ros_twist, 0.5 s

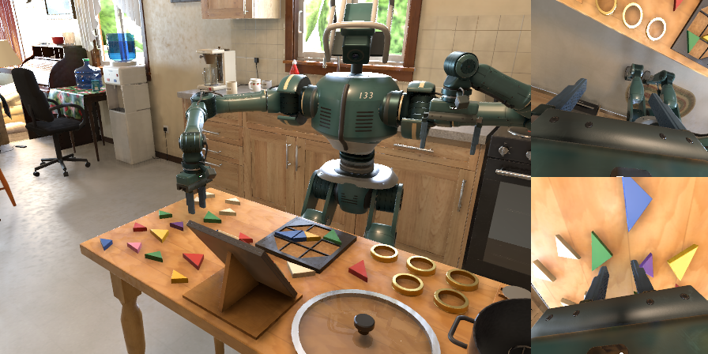R 474 -351 57, 0 1 -100, 100 -8 0, 40. L 255 318 282, 0 0 -100, 0 -100 0, 110. Base. Camera 1368 364 590, -82 -44 -36, -46 89 -1

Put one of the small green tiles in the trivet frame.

right_twist: {linear: {x: 0.028, y: -0.193, z: -0.006}, angular: {x: -0.01, y: -0.01, z: 0.05}}
right_gripper: {position: 0.040}
left_twist: {linear: {x: 0.000, y: 0.000, z: 0.000}, angular: {x: 0.00, y: 0.00, z: 0.00}}
left_gripper: {position: 0.110}
cmd_vel: {linear: {x: 0.000, y: 0.000}, angular: {z: 0.000}}
